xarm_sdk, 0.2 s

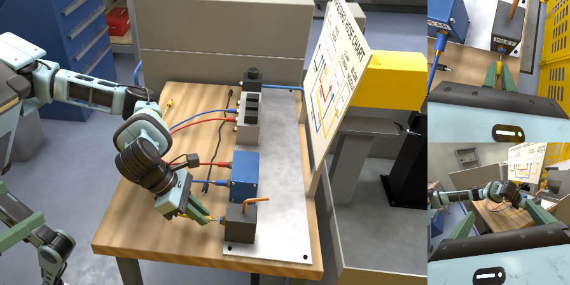R 471 -106 259, 22 97 -7, 97 -22 6, 110. L 687 145 58, 61 19 -77, 30 -95 0, 13. Base. Camera 920 -319 700, -32 71 -63, 91 41 1
right.set_servo_cartesian([470.9, -105.5, 258.6, 137.4, -84.6, 119.8])
right.set_gripper_position(850)
left.set_servo_cartesian([686.8, 145.0, 57.8, 179.7, -39.5, 17.5])
left.set_gripper_position(101)
base.move(0.0, 0.0, 0.0)

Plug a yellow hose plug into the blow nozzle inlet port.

left.set_servo_cartesian([694.2, 147.7, 59.1, 179.7, -39.7, 17.5])
left.set_gripper_position(4)
base.move(0.1, 0.0, 0.0)
